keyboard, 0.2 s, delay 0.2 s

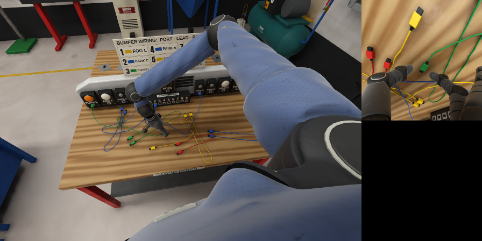R -119 839 545, 22 97 10, -72 9 68, 88, tips 0 -32 176, 15 126 155, -15 31 178. Base. Head -30 53. Camera 1752, 0 80 60, 100 0 0

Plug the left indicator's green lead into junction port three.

> x12
